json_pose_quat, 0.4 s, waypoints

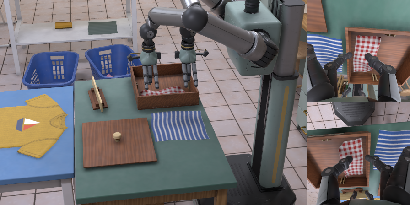R 349 43 134, 0 0 -100, -1 100 0, 30, tips 0 -25 145, 23 103 129, 0 23 147, -23 103 129. L 524 42 135, 0 0 -100, 1 -100 0, 30, tips 0 25 145, 23 -103 129, 0 -24 147, -23 -103 129. Base. Camera 747 2004 1191, -11 -85 -51, -99 13 -1
{"right": {"position": [0.349, 0.043, 0.134], "rotation": [0.002, -0.007, 1.000, 0.000], "gripper": 0.030, "thumb": [0.000, -0.025, 0.145], "index": [0.023, 0.103, 0.129], "middle": [0.000, 0.023, 0.147], "ring": [-0.023, 0.103, 0.129]}, "left": {"position": [0.524, 0.042, 0.135], "rotation": [0.001, -1.000, -0.006, 0.001], "gripper": 0.030, "thumb": [0.000, 0.025, 0.145], "index": [0.023, -0.103, 0.129], "middle": [0.000, -0.024, 0.147], "ring": [-0.023, -0.103, 0.129]}, "base": [0.000, 0.000, 0.000]}

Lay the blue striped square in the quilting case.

{"right": {"rotation": [0.002, -0.002, 1.000, 0.005], "index": [0.023, 0.102, 0.129], "middle": [0.000, 0.024, 0.147]}, "left": {"position": [0.524, 0.041, 0.135], "rotation": [0.001, -1.000, -0.005, 0.001], "thumb": [0.000, 0.026, 0.145], "index": [0.023, -0.102, 0.129]}, "base": [-0.010, 0.112, -0.001]}
